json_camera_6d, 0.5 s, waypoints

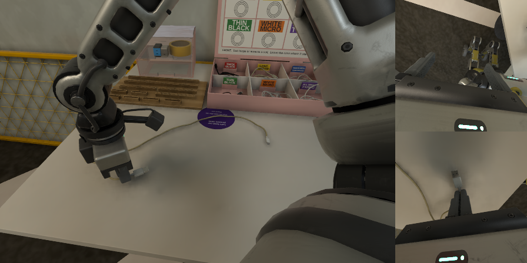R -154 91 397, -1 74 67, 45 60 -66, 2. L -377 62 -141, 0 74 67, 77 -43 48, 110. Base. Head -40 42. Camera 363, 0 -74 -67
{"right": {"position": [-0.154, 0.091, 0.397], "rotation": [0.895, -0.292, 0.336, 0.445, 0.601, -0.664], "gripper": 0.002}, "left": {"position": [-0.377, 0.062, -0.141], "rotation": [-0.642, -0.514, 0.569, 0.767, -0.431, 0.476], "gripper": 0.110}, "base": [0.000, 0.000, 0.000], "head": [-0.696, 0.733]}

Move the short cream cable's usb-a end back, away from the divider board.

{"right": {"position": [-0.096, 0.044, 0.454], "rotation": [0.357, -0.621, 0.698, 0.934, 0.242, -0.263], "gripper": 0.000}, "left": {"position": [-0.377, 0.062, -0.141], "rotation": [-0.642, -0.515, 0.569, 0.767, -0.431, 0.476], "gripper": 0.110}, "base": [0.000, 0.000, 0.000], "head": [-0.695, 0.732]}
